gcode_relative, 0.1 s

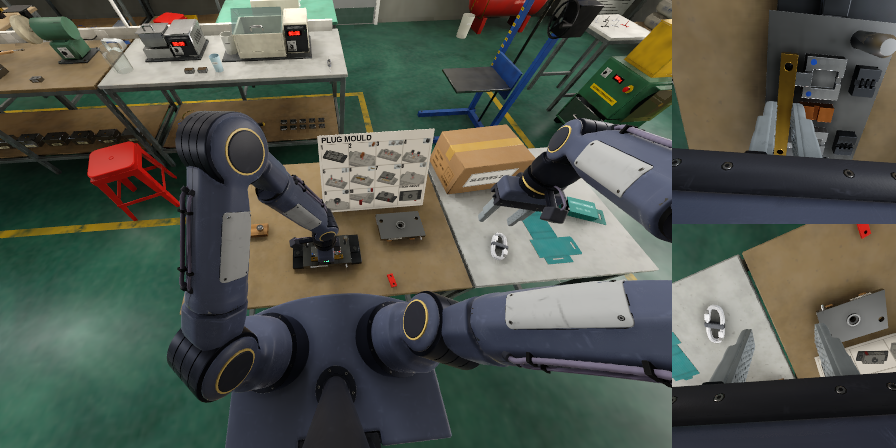R 290 -428 318, 0 0 -100, 27 96 0, 58. L 331 0 61, 0 0 -100, 100 0 0, 13. Base. Camera 39 -8 786, 50 -4 -86, -9 -100 0

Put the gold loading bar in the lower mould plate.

T2 G91 G1 X0.0 Y0.0 Z0.0 A0.0 B0.0 C0.0 S53.3
